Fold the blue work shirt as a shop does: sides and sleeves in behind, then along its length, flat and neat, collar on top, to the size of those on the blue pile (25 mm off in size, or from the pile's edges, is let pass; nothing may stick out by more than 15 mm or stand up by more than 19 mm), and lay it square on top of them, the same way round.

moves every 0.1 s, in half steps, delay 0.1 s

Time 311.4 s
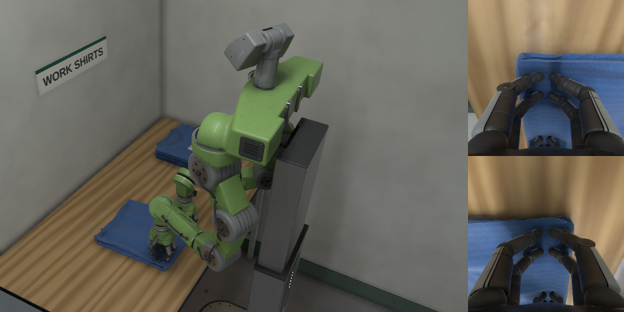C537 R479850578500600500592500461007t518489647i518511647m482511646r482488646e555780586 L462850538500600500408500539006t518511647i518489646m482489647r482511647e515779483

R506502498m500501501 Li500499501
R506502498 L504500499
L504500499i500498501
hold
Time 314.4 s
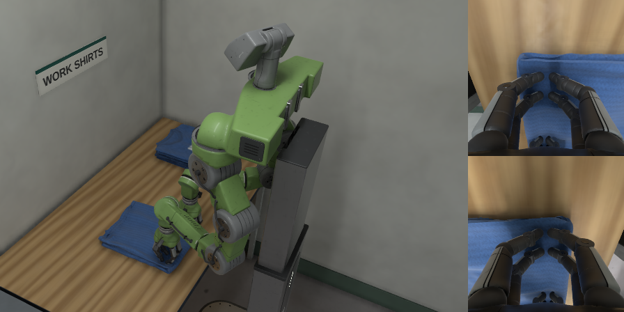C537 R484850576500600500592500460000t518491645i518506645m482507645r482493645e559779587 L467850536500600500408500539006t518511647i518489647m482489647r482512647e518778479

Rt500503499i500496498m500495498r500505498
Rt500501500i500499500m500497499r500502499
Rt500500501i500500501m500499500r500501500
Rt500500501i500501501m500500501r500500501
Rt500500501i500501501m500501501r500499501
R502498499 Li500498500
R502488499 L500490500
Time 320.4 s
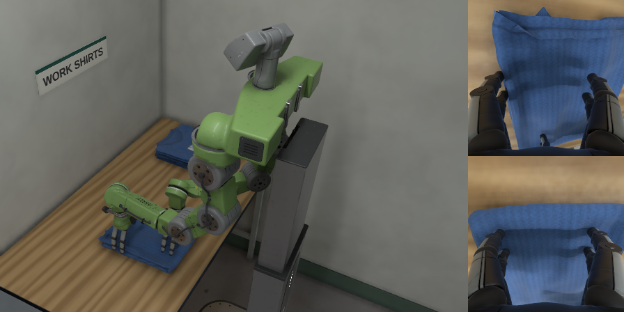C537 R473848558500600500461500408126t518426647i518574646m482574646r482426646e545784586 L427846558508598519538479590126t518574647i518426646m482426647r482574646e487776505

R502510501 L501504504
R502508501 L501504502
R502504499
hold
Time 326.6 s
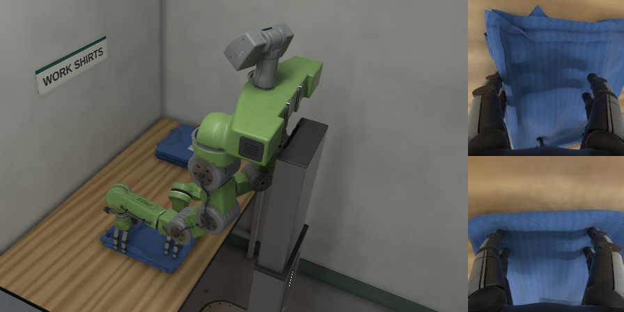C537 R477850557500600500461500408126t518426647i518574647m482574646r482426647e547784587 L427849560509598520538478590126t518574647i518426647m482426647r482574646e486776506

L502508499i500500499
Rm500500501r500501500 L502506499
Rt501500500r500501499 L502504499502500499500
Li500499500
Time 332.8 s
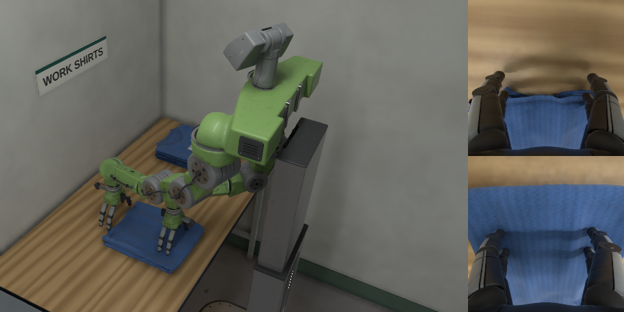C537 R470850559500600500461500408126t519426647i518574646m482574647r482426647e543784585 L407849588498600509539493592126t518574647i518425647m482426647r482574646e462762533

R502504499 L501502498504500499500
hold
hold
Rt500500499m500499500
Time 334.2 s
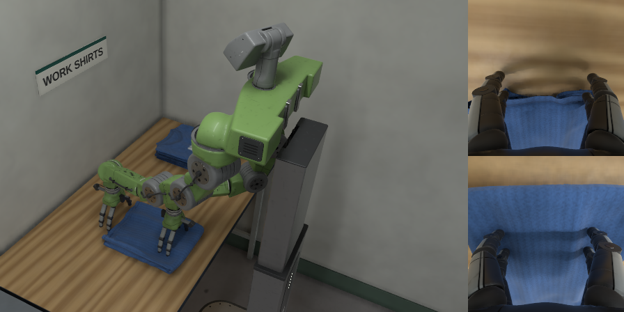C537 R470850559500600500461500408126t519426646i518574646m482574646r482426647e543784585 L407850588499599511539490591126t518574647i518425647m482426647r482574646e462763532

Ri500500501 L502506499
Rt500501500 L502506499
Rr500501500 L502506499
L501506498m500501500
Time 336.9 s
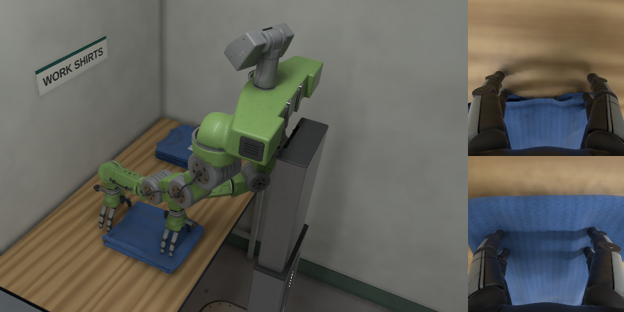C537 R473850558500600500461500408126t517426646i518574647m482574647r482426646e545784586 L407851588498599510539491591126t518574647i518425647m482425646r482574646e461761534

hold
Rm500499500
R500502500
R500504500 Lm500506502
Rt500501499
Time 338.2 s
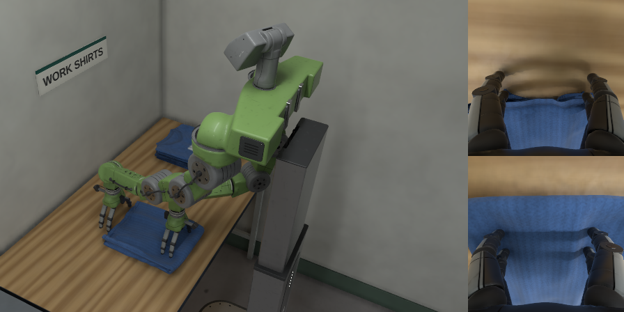C537 R473851558500600500461500408126t519426646i518574646m482574647r482426646e545784586 L407851588498599510539491591126t518574647i518425647m482425647r482574646e461761534

R509504495
R510504497t500501501i500499501
R510504497
R510504497r500501500
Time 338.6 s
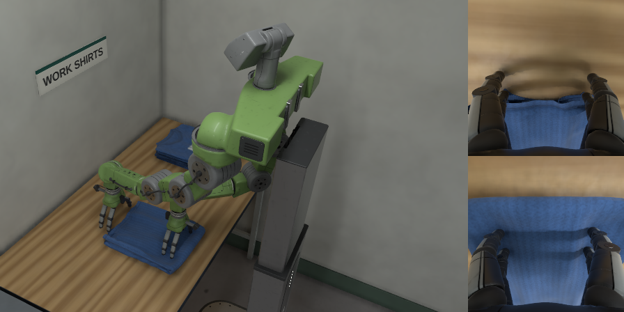C537 R474851557500600500461500408126t519426646i518575647m482574646r482425647e546784586 L407851588498599510539491591126t518574647i518425647m482426647r482574646e461761534

R510504497 Lm500507502
R510504497
R508504498r500501500
R506504498
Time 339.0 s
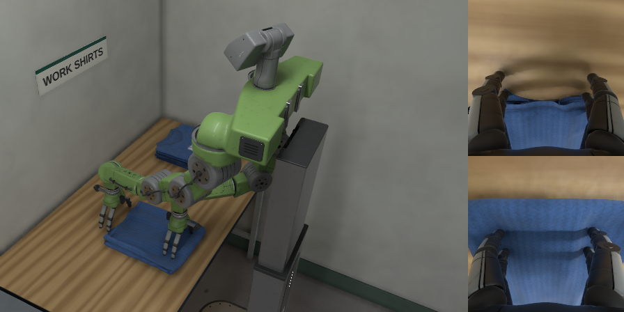C537 R475851557500600500461500408126t519426647i518574647m482574646r482426646e547784586 L407851588498599510539491591126t518574647i518425647m482426646r482574646e461761534

L504506499
Ri500498500
hold
Rt500500501
Ri500499501 L504510499500502500500
Rt500501500r500502501 L504512499496502501500
Rm500500501 L506510500497502503500m500507503
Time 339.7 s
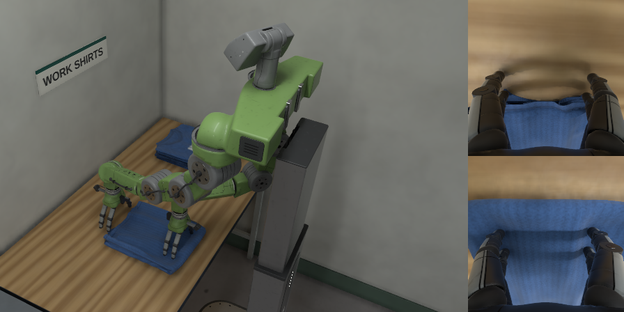C537 R476851557500600500461500408126t518426647i518574646m482574646r482426646e547784586 L407852588498600508540493591126t518574647i518425647m482426646r482574646e461760535

R504504501500500500500 L506510500497502503500
Rm500499501 L504512499495502504500
Ri500498501 L504510499497502503500
Rr500501500 L504508499498502501500
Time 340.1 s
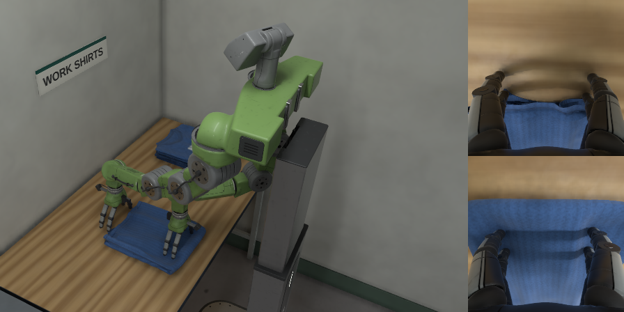C537 R476851557499600500461500408126t518427647i518575647m482574647r482426647e547784587 L407853589495600502541500591126t518574647i518425647m482426647r482574646e461759538

Rm500499500 L503506497502502499500
Rt500499500 L503506497
L503508497r500500501
hold
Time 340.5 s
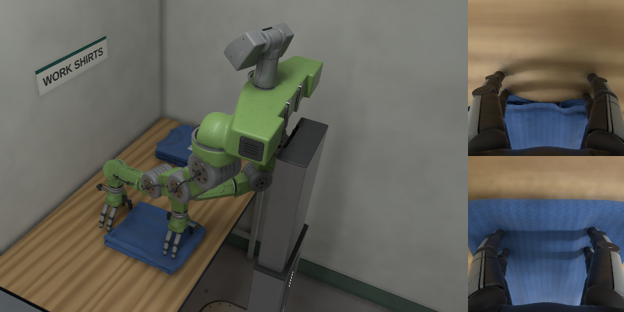C537 R476851557499600500461500408126t518426647i518574647m482574647r482426646e547784587 L407853589494600501542501591126t518574647i518425647m482426647r482574646e460758538

Rm500499500
Lr500499501
Ri500498500
R504504499t501500499 Lr500498500
Lr500498500
hold
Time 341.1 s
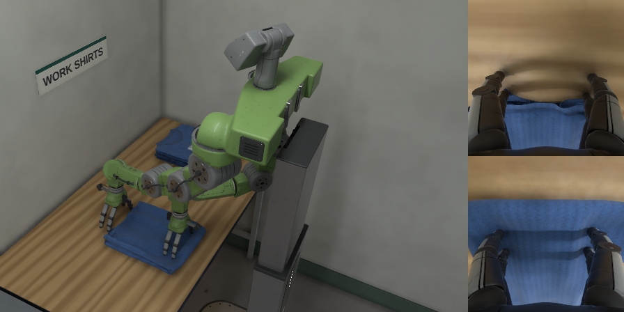C537 R476851557499600500461500408126t518426646i518574646m482574646r482426646e547784586 L407853589495600502542501591126t518574647i518425647m482426647r482575646e460758538

R506504498m500499500
Rt501501501r500501501
R508506498 L503510497r500498501
R510506497
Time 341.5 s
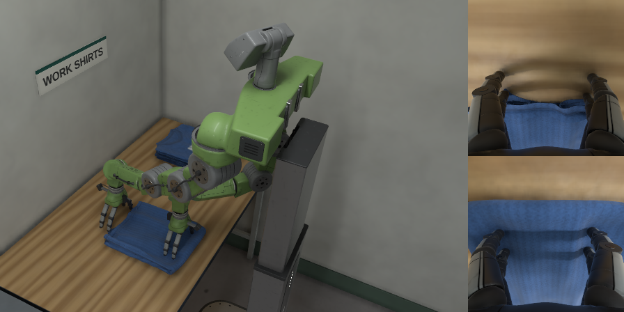C537 R476851557499600500461500408126t519426646i518574646m482574646r482426647e547784587 L407853589494600501542501591126t518574647i518425647m482426647r482575646e460758538

R511504497m500499501 L503508497
R511504497i500499501
R511506497t500501500r500501500
R511506497 Lr500497501
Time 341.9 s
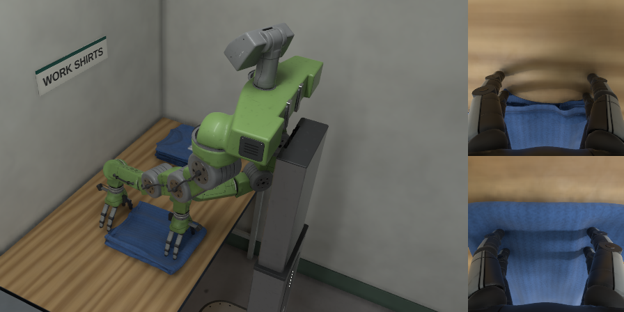C537 R477851556499600500461500408126t519426646i518574647m482574647r482426647e548784587 L407853589495600501542501591126t518574647i518425647m482426647r482574646e460758538

R511504497
R511504497t500501501
R511506497
hold
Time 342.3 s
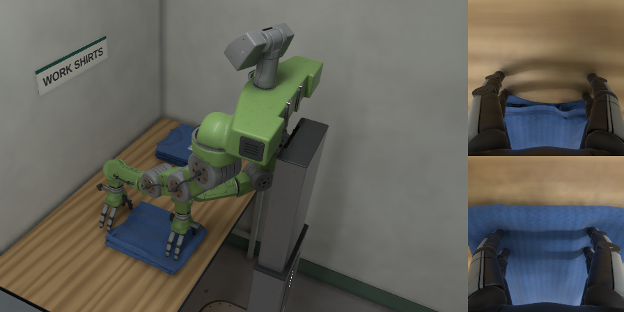C537 R479851555499600500461500408126t518426647i518574647m482574647r482426647e549784588 L407853589495600501542501591126t518574647i518425647m482426647r482574647e460758538

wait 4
Lr500499501
R506500498t501500500 L503506497
R506492498 L503500495
R506484498 L503496495
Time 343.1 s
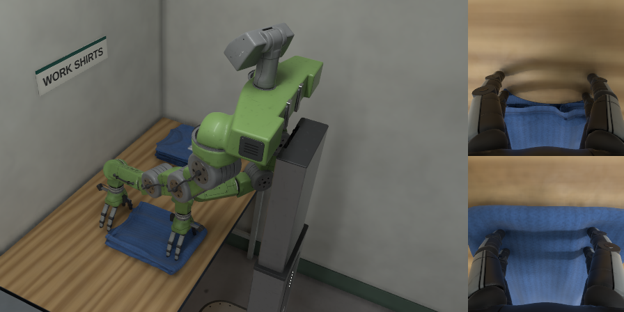C537 R479851555500600500461500408126t519426647i518574647m482574647r482426647e549784588 L407853589494600501542501591126t518574647i518425647m482426647r482574647e461759538

R504480499m500499500 L501492498r500499500
R500480500t499500500i500500499m500500499r500499500 L502490499m500505501r500501499
R501484504498500501500i500501500m500501500 L502488499m500502500
R500486513496500501500 L504490499500502500500m500497499
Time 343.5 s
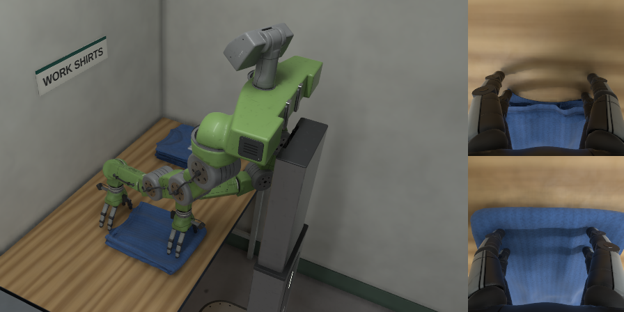C537 R479847556500600500461499408126t519426647i518573647m482573647r482426647e550783588 L407851589495600502542500591126t518574647i518425647m482433649r482573647e462760536

R499488523492500502500i500501500m500501500 L506494498496502501500m500494498
R497490530490500503500 L508492500494500502500m500494498
R496494535493500504500r500501500 L511494501494498502500
R497496530493500504500 L508496500
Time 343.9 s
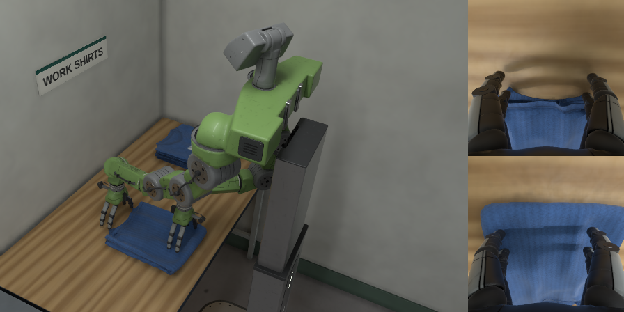C537 R478844561498600493461493408126t518426647i518574647m482574647r482425647e554783588 L408850588494600500542503591126t518574647i518425647m482427647r482574647e463760537

R500498521492500502500 L506498500496500501500
R499502511495500504500 L504500499496500501500
R501512502 L503504497
R502518499 L503508497
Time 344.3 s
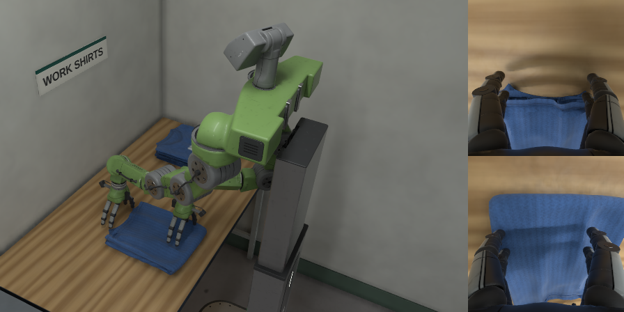C537 R478845565496599488461488409126t518426647i518574647m482574647r482426647e556782588 L409850589493600497542506591126t518574647i518425647m482426647r482574647e463759538

R502522499 L501510498
R499518498 L499508498
L502504499
R502502499500500500500
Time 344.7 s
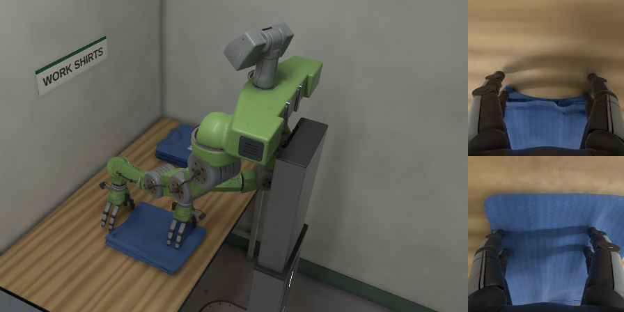C537 R478848565496599489461488409126t518426647i518574647m482574647r482426646e556783588 L409852589493600497542506591126t518574647i518425647m482426647r482574646e462759539

Rt501500500
hold
L501502498
L501504498
L501504498r500499501
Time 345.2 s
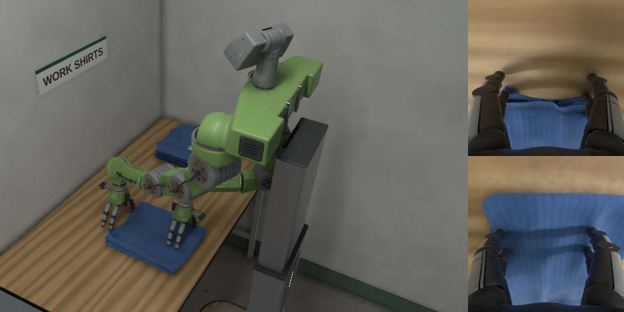C537 R478848565496599489461489409126t519426647i518574647m482574647r482426646e556783588 L409852589494600498542505591126t518574647i518425647m482426647r482575646e462759539

L501504498
hold
hold
L504506499
Rt499500499 Lr500497501
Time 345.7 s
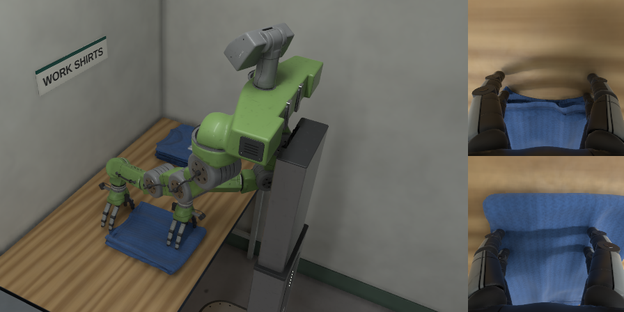C537 R478848565496599489461489409126t519426647i518574647m482574647r482426646e556783588 L409852589494600498542504591126t518574647i518425647m482426647r482575646e462758539

L503504497
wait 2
Lr500496502
Rt500500501
Lr500495502
Rt501501501
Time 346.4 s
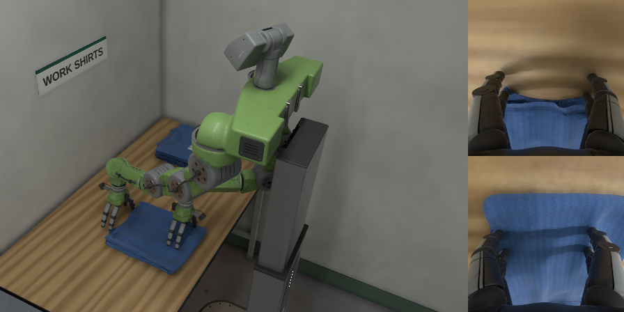C537 R478848565496599489461489409126t518425646i518574647m482574647r482426646e556783588 L409852589494600499542504591126t518574647i518425647m482426647r482575646e462759539

hold
L503506497r500495502
Rr500500501
Lr500494502
R502502499
hold
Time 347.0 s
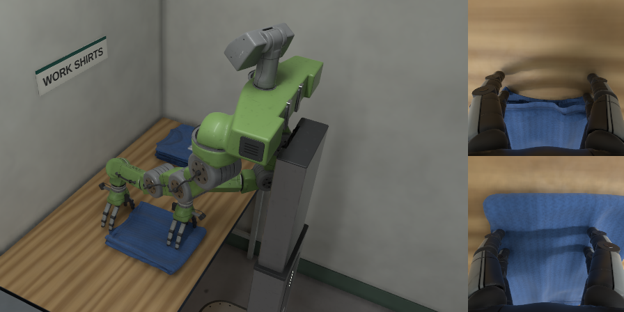C537 R478848565496599489461489408126t519426647i518574647m482574647r482426647e556783588 L409853589494600499542504591126t518574647i518425647m482426647r482575646e462758539

hold
R503502497r500500499 Lr500493503
hold
R506502498
R508502498 L503506497
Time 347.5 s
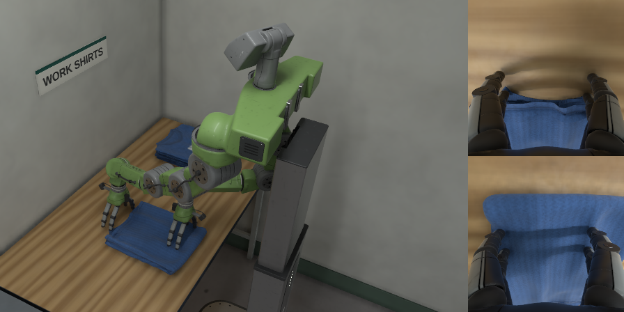C537 R479848565496599489461489408126t519426647i518574647m482574647r482426646e556783588 L409852589494600499542504591126t518574647i518425647m482426647r482575646e462759539

R507502496
R507502496t499500500 Lr500492503
R507502496
R507502496
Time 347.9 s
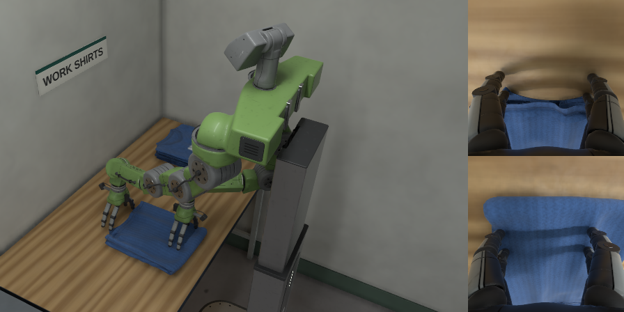C537 R480849564496599489462489408126t518426647i518574647m482574647r482426646e557783588 L409852589494600499542503591126t518574647i518425647m482426647r482575646e462758539

R508502498
R508502498t501500500
R507502496
Rr500501501 Lr500492504
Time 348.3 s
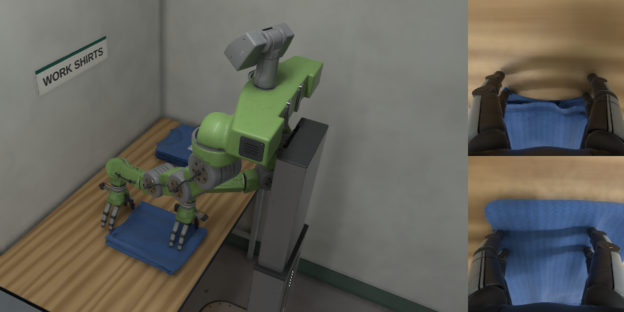C537 R481849564496599489462489408126t518426646i518574647m482574647r482425646e558783589 L409852589494600499542503591126t518574647i518425647m482426647r482575646e462758539

R504502499
hold
Rt501500501 Lr500492503
hold
hold
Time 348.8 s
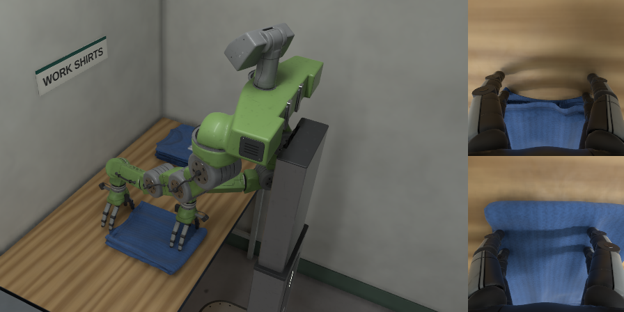C537 R481849564496599490462489408126t518425647i518574647m482574647r482425647e558782589 L409852589495600499542503591126t518574647i518425647m482426647r482574647e461758539

Rt501501500r500502500 L503506495r500492502
hold
R504504499
hold
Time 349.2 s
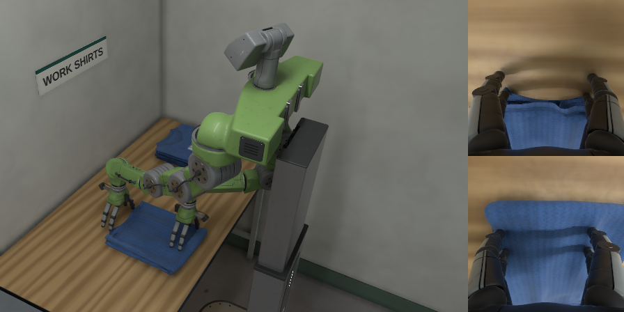C537 R481849564496599490462489408126t518426647i518574647m482574647r482426646e558783589 L409852589495600499542503591126t518574647i518425647m482426647r482574646e462758539

R503504497
R503506497t501501500
hold
Rr500502501 Lr500491503
hold
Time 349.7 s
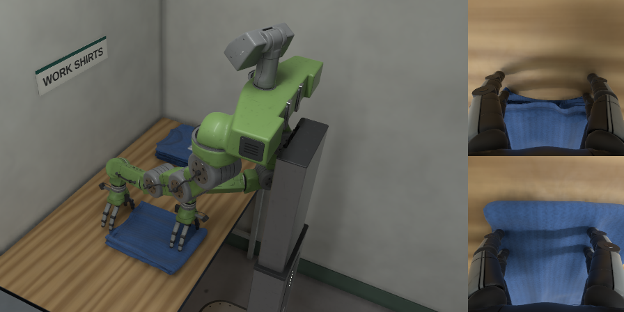C537 R481849564496599490462489408126t519425646i518574647m482574647r482426646e558783589 L409852589494600499542503591126t518574647i518425647m482426647r482574646e462758539

R506504498t501502500r500502502
R508504498
R509504495 Lr500491504
R509506495
R510506497t500501501
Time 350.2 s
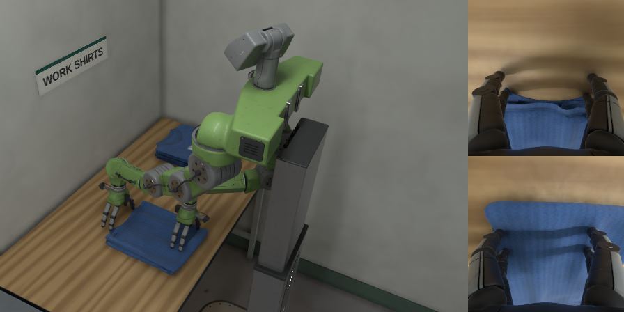C537 R482849563496599490462489408126t519426646i518574647m482574647r482425647e559782589 L409852589494600499542503591126t518574647i518425647m482426647r482575646e462758539

R510504497
R509506495r500503500 Lr500490503
R509506495
R511504497
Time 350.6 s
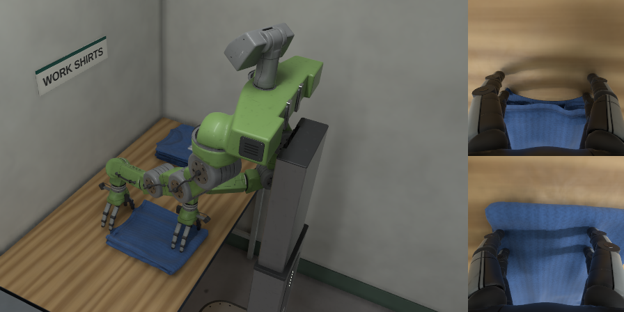C537 R483849563496599490462489408126t518426646i518574647m482574647r482426646e560782590 L409852589494600499542503591126t518574647i518425647m482426647r482574646e462758539

R510504497
R507506496
hold
hold
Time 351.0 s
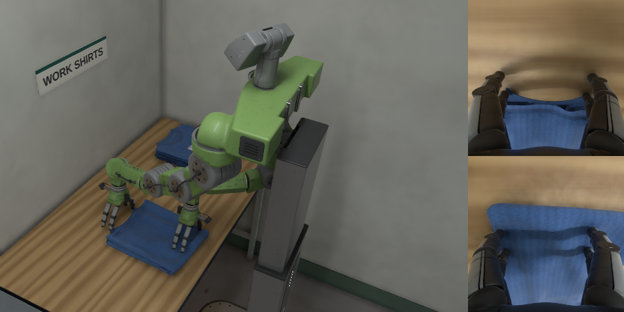C537 R484850562496599490462489408126t518426646i518574647m482574647r482426646e560782590 L409852589494600499542503591126t518574647i518425647m482426647r482574646e462758539

Lr500490504
Rt501502501
hold
R504502499r500502502 L503500495
R504494499498502499500 L503488497
R504488499 L503476497
R503482497 L505466496497500505500r500499500
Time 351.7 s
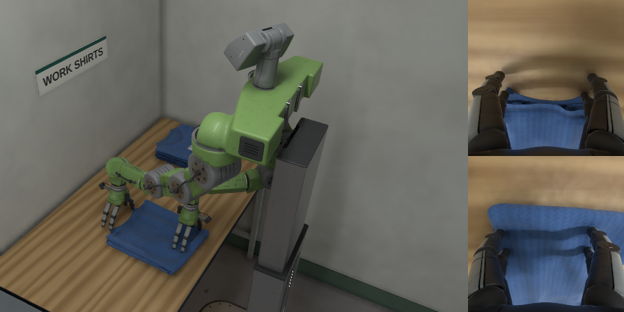C537 R484849563496599490462489408126t519427647i518574647m482574647r482427647e560782590 L409851589494600498542505591126t518574647i518425647m482426647r482567649e463760538

R503478497500502500500 L507460496r500506498
R503476497502502499500t499499500r500499499 L508460491499500498500r500508497
R501478498r500498499 L505466490r500507497
R499488498 L502482491
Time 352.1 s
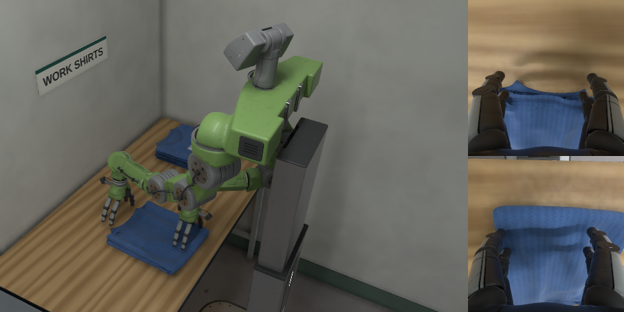C537 R484844562496599490461490409126t519427647i518574647m482574647r482428648e560781590 L411843588493600498542505591126t518574647i518425647m482426647r482571648e466762534

Rt500499499 Lr500502499
hold
hold
R500484500504500499500t500504500i500496500m500495500r500504500 L506478486503502495500t500495500i500505500m500504500r500495500
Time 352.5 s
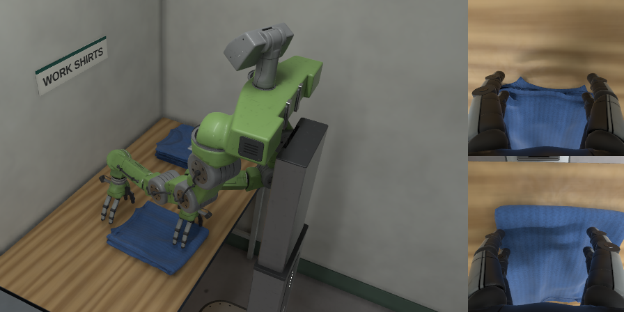C537 R484843562497599490461490409126t518426646i518574647m482574647r482426647e560781590 L410841587494600497542505591126t518574647i518425647m482426647r482574646e466761534

R501470502508500498500t500510500i500490500m500490500r500510499 L510458470504502493500t500490500i500511500m500510500r500489500
R504466505510502497500t500513500i500489500m500488500r500511499 L512456457502502493500t500488500i500511500m500512500r500488500
R507468508508502498500t500511500i500490499m500489499r500510499 L512464450500502494500t500490500i500511500m500511500r500489500
R509470510506502498500t500507500i500490500m500489500r500511500 L514476450500502494500t500493500i500511500m500511500r500489500
